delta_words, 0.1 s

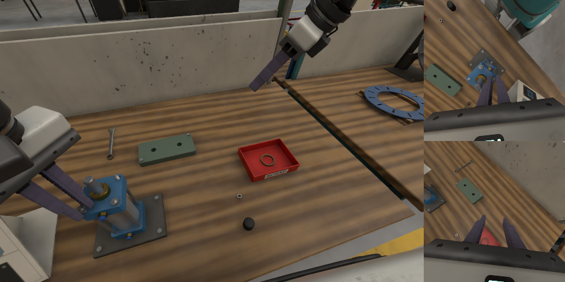R 126 233 426, -42 87 27, 55 0 83, 50. L -229 298 117, 0 100 0, -36 0 -93, 12. Base. Camera 492, 0 74 67, 100 0 0

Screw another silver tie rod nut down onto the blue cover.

R right 0 L away 1 cw 28 close 12 B500500500
